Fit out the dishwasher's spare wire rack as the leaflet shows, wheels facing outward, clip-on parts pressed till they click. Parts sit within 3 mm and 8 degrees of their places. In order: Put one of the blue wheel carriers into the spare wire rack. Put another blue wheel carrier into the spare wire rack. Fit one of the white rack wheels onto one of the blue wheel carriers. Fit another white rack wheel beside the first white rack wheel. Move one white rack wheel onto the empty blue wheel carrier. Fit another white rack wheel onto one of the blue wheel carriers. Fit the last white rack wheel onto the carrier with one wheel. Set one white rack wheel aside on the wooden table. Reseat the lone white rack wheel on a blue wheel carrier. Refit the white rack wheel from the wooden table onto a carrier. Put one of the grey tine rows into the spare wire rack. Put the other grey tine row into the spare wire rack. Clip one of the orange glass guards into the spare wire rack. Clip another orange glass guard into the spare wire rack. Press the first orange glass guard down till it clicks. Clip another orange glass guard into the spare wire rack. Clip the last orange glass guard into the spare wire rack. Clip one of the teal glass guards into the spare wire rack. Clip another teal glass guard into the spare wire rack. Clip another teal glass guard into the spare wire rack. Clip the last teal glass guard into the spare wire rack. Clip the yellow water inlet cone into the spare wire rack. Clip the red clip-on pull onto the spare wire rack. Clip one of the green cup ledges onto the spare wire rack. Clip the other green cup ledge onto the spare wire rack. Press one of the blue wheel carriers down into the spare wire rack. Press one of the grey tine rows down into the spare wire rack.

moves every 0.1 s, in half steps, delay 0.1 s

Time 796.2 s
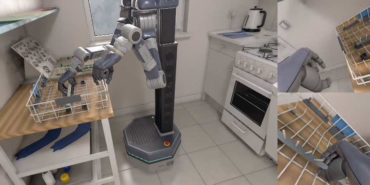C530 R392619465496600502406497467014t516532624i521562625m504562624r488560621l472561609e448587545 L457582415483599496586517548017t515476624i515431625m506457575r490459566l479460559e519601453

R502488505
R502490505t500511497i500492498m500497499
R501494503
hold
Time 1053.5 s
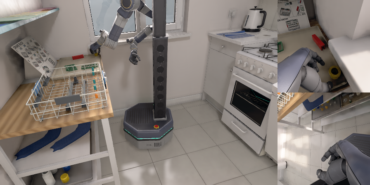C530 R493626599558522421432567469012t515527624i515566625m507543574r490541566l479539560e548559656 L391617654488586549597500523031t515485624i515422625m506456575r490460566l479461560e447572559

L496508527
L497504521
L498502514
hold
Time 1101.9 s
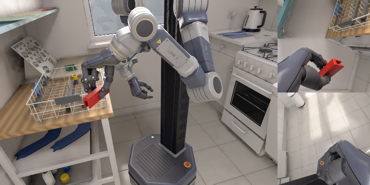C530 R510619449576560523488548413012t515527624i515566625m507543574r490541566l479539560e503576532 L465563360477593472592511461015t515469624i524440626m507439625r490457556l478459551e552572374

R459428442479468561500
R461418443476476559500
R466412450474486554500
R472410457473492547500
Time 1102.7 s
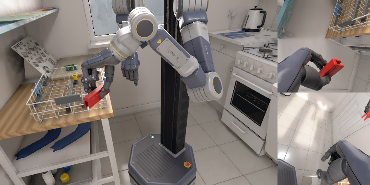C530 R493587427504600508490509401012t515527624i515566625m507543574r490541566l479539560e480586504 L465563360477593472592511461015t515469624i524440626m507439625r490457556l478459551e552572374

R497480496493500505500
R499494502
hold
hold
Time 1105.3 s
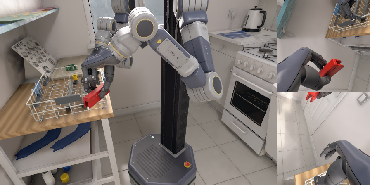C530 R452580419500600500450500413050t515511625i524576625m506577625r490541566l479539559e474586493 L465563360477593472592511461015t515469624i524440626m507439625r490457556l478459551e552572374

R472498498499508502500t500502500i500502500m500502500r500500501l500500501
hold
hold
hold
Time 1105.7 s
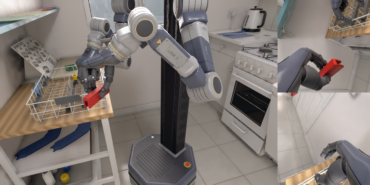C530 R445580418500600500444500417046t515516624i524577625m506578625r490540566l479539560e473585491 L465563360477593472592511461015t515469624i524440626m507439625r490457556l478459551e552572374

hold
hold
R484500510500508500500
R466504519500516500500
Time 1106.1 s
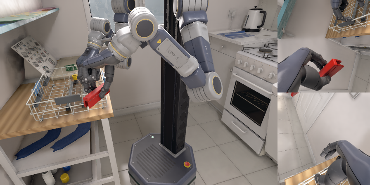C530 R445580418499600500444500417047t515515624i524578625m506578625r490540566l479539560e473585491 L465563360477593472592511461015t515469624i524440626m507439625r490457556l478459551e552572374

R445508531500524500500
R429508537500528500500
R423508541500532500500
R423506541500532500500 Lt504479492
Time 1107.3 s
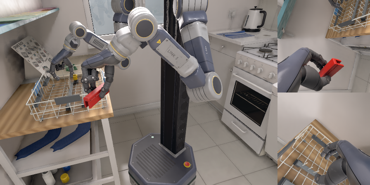C530 R402585446500600500404500472047t515515624i524578625m506578625r490540566l479539560e470585492 L465563360477593472592511461015t516469624i524440626m507439625r490457556l478459551e552572374

R460506574500534500500
R458508573502534501500
R455508574502532501500
R456506572500530500500
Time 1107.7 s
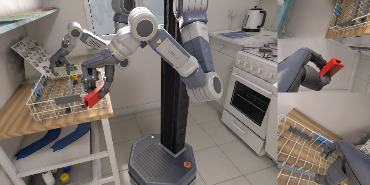C530 R392587462500600501400500497047t515515624i524578625m506578625r490540566l479539560e470585493 L465563360477593472592511461015t516469624i524440626m507439625r490457556l478459551e552572374

R464504560500526500500
R477504542501520503500
R490502522
R498500508500502500500
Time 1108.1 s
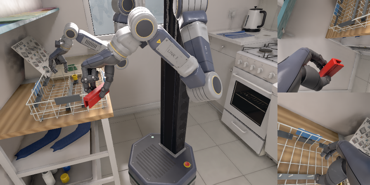C530 R385588473499600500401499514047t515515624i524578625m506578625r490540566l479539560e468585493 L465563360477593472592511461015t516469624i524440626m507439625r490457556l478459551e552572374

hold
R502498501
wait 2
R502498501
hold
Lt502479493
hold
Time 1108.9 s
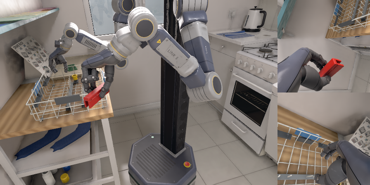C530 R385588473500600500401500514047t515515624i524578625m506578625r490540566l479539560e468585493 L465563360477593472592511461015t516469624i524440626m507439625r490457556l478459551e552572374

hold
R497500521500506500500
R489500546500514500500
R483502572500522500500
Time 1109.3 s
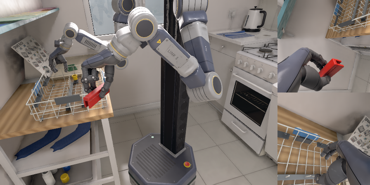C530 R385588476500600501401500517047t515515624i524578625m506578625r490540566l479539560e468585493 L465563360477593472592511461015t516470624i524441626m507439625r490457556l478459551e552572374

R477502589500528500500
R474504596500530500500e482498509
R471506597500530500500
R471506597502530501500
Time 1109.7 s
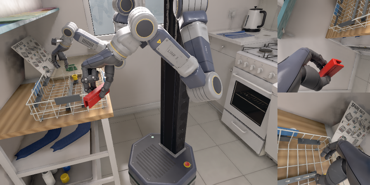C530 R379589495500600500407500537047t515515624i524578625m506578625r490540566l479539560e466584494 L465563360477593472592511461015t516470624i524441626m507439625r490457556l478459551e552572374

R474506596502530501500
R476504597500530500500
R476502597499530502500
R476506597501528503500
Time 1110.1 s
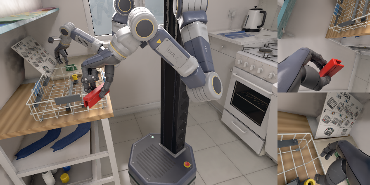C530 R373590516501600500418500557047t515515624i524578625m506578625r490540566l479539560e459583495 L465563360477593472592511461015t516470624i524441626m507439625r490457556l478459551e552572374

R476510595502526501500
R476512595502524501500
R475512594502520501500
R475516593500520500500
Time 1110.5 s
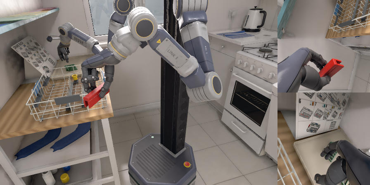C530 R367592537500600500430500572047t515515624i524578625m506578625r490540566l479539560e451580497 L465563360477593472592511461015t516470624i524441626m507439625r490457556l478459551e552572374

R477516593500520500500
R476516595501518503500
R476518595501520503500
R476518595502520501500
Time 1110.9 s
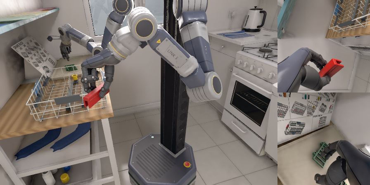C530 R361596558500600500441500581047t515515624i524578625m506578625r490540566l479539560e442575502 L465563360477593472592511461015t516470624i524441626m507439625r490457556l478459551e552572374

R478514592502518501500
R481510575502514501500
R487508554502512501500
R496502527
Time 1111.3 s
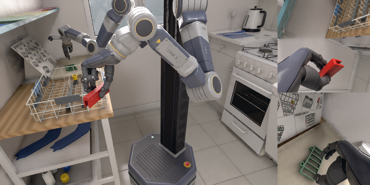C530 R357600576501600500452501588047t515515624i524578625m506578625r490540566l479539560e433568509 L465563361477593472592511461015t516470624i524441626m507439625r490457556l478459551e552572374

R501498507
hold
hold
hold
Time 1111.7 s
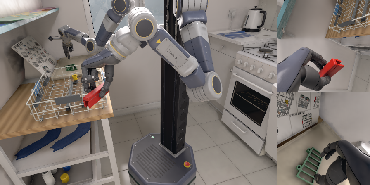C530 R356600578501600500454500589047t515515624i524578625m506578625r490540566l479539560e432567511 L465563360477593472592511461015t516470624i524441626m507439625r490457556l478459551e552572374

hold
R497510507
R492522516
R490536526
R488548530
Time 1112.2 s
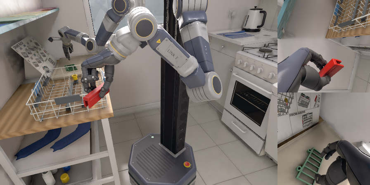C530 R355602579501600501453500588047t515515624i524578625m506578625r490540566l479539560e431566512 L465563360477593472592511461015t516470624i524441626m507439625r490457556l478459551e552572374

R489556523
R493556514
R498548508
R501532503
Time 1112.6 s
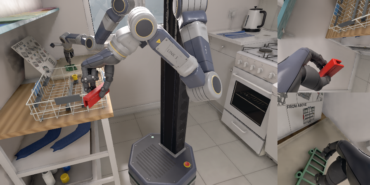C530 R352615584501600500453500589047t515515624i524578625m506578625r490540566l479539560e430564517 L465563361477593472592511461015t516470624i524441626m507439625r490457556l478459551e552572374

R502514501
hold
R503498499
hold
hold
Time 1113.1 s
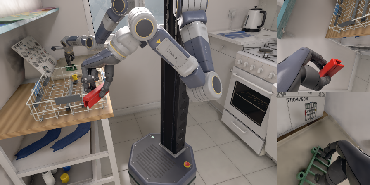C530 R352619585501600501453500589047t515515624i524578625m506578625r490540566l479539560e430563518 L465563360477593472592511461015t516470624i524441626m507439625r490457556l478459551e552572374

hold
hold
R504496500
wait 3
R504500497
R504502495
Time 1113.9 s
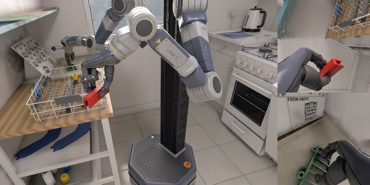C530 R352619585501600501453500589047t515515624i524578625m506578625r490540566l479539560e430564518 L465563360477593472592511461015t516470624i524441626m507439625r490457556l478459551e552572374

R504506495
R504508500
R504510500
R502508501
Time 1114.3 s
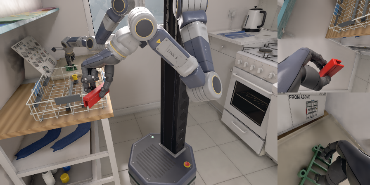C530 R353621584501600501453500588047t515515624i524578625m506578625r490540566l479539560e431564517 L465563360477593472592511461015t516470624i524441626m507439625r490457556l478459551e552572374

hold
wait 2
R504500497
R504504497
R504506497
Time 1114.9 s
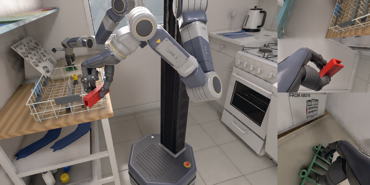C530 R353622584501600501453500589047t515515624i524578625m506578625r490540566l479539560e431564518 L465563360477593472592511461015t516470624i524441626m507439625r490457556l478459551e552572374

R504504497
hold
hold
Rt500504500i500496500m500497501
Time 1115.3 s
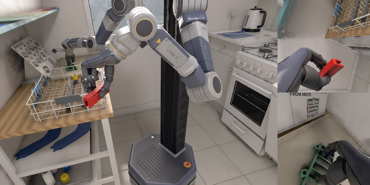C530 R353623584500600501453499589047t515516624i524578625m506578625r490540566l479539560e431564518 L465563360477593472592511461015t516470624i524441626m507439625r490457556l478459551e552572374

Rt500505500i500495500m500496500
Ri500500501m500501500
Ri500499500m500499500l500500499
Rt500509499i499496499m500496499r500500498l500500498
R502500501t501513497i499492498m500493498r500500497l501500497
Rt501514497m500492498r500500497
Ri500492499r500500497l501500497
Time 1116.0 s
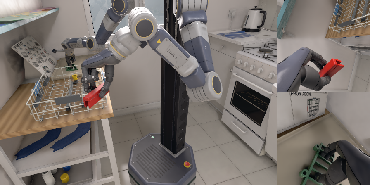C530 R353623584501600501453500589042t515519624i523576625m506576625r490540564l479539558e431564518 L465563360477593472592511461015t516470624i524441626m507439625r490457556l478459551e552572374

Rt501514498r500500497
Rr500500497l500500498
R502496501r500500497l500500498
R500492500
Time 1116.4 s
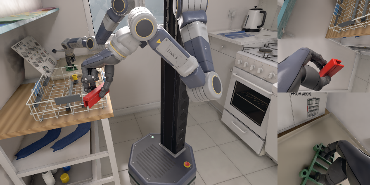C530 R353623584501600501453500589042t515519624i524576625m506576625r490540561l479539555e431564518 L465563360477593472592511461015t516470624i524441626m507439625r490457556l478459551e552572374

R502486501r500501497l500501498
R503480499
R504478500
R504478500t501515497r499501499l500501499
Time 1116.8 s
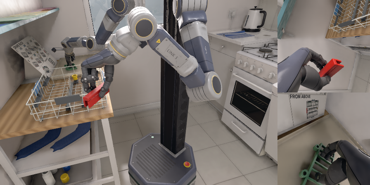C530 R353621584501600501453500588042t515519624i524575625m506576625r490541558l479540553e431565517 L465563361477593472592511461015t516470624i524441626m507439625r490457556l478459551e552572374

R504486500
hold
Rr500501499l500501499
hold
R501494498
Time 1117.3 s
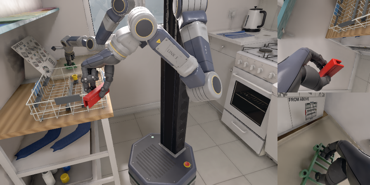C530 R353619584501600501453500589042t515519624i524576625m506576625r490542557l478542551e431565517 L465563361477593472592511461015t516470624i524441626m507439625r490457556l478459551e552572374

R502478492500502500500
R504460482
R506442469500504500500
R508430460500506500500 Lt503479493i497514495
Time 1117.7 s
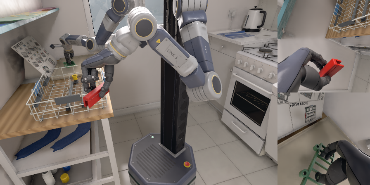C530 R353613581501600501455500589042t515519624i524576625m506576625r490542556l478542551e431565515 L465563361477593472592511461015t516470624i524441626m507439625r490457556l478459551e552572374

R508432451500506500500
R510442443500506500500
R509456431500506500500
R509468422500506500500
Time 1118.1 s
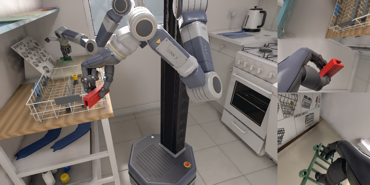C530 R354600570500600501459499591042t515519624i524576625m506576625r490542556l478542551e432567508 L465563360477593472592511461015t516470624i524441626m506439625r490457556l478459551e552572374

R509472418499508497500
R509470418499508497500
R511472417500506500500
R511478417500506500500
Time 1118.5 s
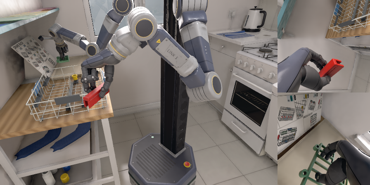C530 R356594552501600501464499593041t515519624i524576625m506576625r490542556l478542551e434570500 L465563360477593472592511461015t516470624i524441626m506439625r490457556l478459551e552572374

R512490415500506500500
R515500414498506499500
R515502414498506499500
R513498413501506498500
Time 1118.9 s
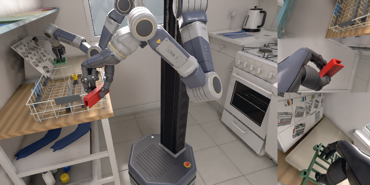C530 R358592533500600501468499595041t515519624i524576625m506576625r490542556l478542551e438572493 L465563360477593472592511461015t516470624i524441626m506439625r490457556l478459551e552572374

R512496410501506498500
R513496409
R514498411498504499500
R514500416498506499500
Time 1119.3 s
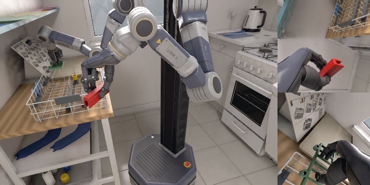C530 R361592513501600501472499596041t515519624i524576625m506576625r490542556l478542551e440573486 L465563360477593472592511461015t516470624i524441626m506439625r490457556l478459551e552572374

R513504418
R511510421t502514498i499492499m500493499r500501499
R510518443
R508522466
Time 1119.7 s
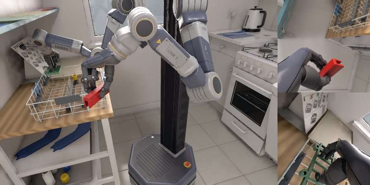C530 R363594495501600501474499596042t516519624i524575625m506576625r490543556l478542551e442572480 L465563360477593472592511461015t516470624i524441626m506439625r490457556l478459551e552572374

R504516487
hold
hold
hold
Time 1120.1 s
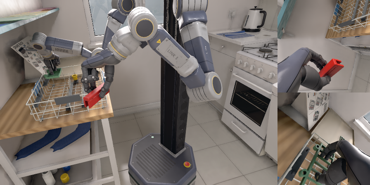C530 R364596492501600501474499597042t516518625i524575625m506575625r490543556l478542551e443572479 L465563360477593472592511461015t516470624i524441626m506439625r490457556l478459551e552572374

hold
hold
hold
R501498503
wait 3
R495504497500498500500
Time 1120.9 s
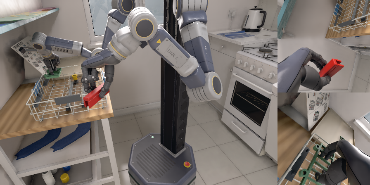C530 R364596493501600501474500596042t516518625i524575625m506575625r490543556l478542551e443572479 L465563360477593472592511461015t516470624i524441626m506439625r490457556l478459551e552572374

R487510494
R486512493
R489514495
R495512497500500500500
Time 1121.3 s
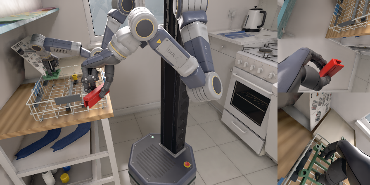C530 R361598491501600501473500596042t516518625i524575625m506575625r490543556l478542551e442571479 L465563360477593472592511461015t516470624i524441626m506439625r490457556l478459551e552572374

R500508500
hold
R502500501t500515497
hold
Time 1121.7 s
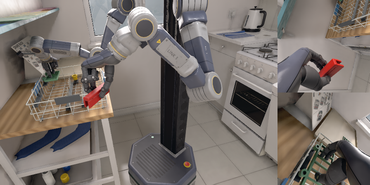C530 R360600491502600501473499596042t516518625i524575625m506575625r490543556l478542551e442571479 L465563360477593472592511461015t516470624i524441626m506439625r490457556l478459551e552572374

hold
R503500504500498500500
R504502506
R505502504
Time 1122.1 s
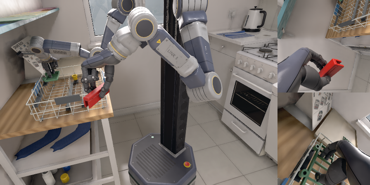C530 R360601491502600501472499596041t516519624i524575625m506576625r490543556l478542551e442571479 L465563360477593472592511461015t516470624i524441626m506439625r490457556l478459551e552572374

R504502502
R502502501
R502502501
R502502501
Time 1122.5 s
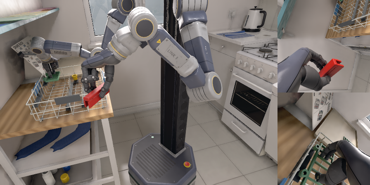C530 R361601491502600501472499596041t516519624i524575625m506576625r490543556l478542551e442572479 L465563360477593472592511461015t516470624i524441626m506439625r490457556l478459551e552572374

hold
hold
hold
hold
R499498502
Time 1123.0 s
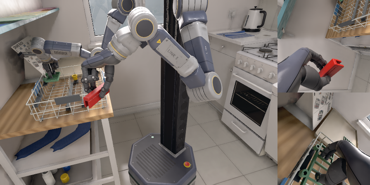C530 R361602491502600501472499596041t516519624i524575625m506576625r490543556l478542551e442572479 L465563360477593472592511461015t516470624i524441626m506439625r490457556l478459551e552572374

hold
R502498501500502500500
R502500501
hold
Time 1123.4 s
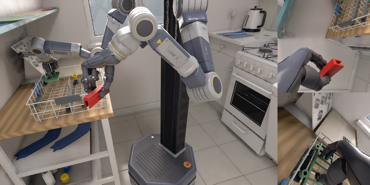C530 R360602491502600501473499596042t515519624i524575625m506576625r490543556l478542551e442572479 L465563360477593472592511461015t516470624i524441626m506439625r490457556l478459551e552572374

hold
hold
R501496503
R501494503
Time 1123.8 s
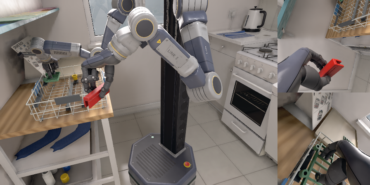C530 R360602491502600501473499596042t515519624i524575625m506576625r490543556l478542551e442572479 L465563360477593472592511461015t516470624i524441626m506439625r490457556l478459551e552572374

hold
hold
hold
R503498499500502500500
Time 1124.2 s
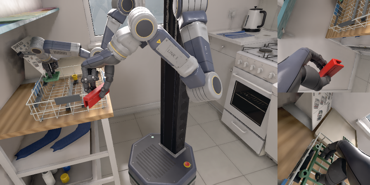C530 R360601492502600501473499596042t515519624i524575625m506576625r490543556l478542551e442571479 L465563360477593472592511461015t516470624i524441626m506439625r490457556l478459551e552572374

R502498496500504500500
hold
Rt502515497 Lt502479494m500508497
hold
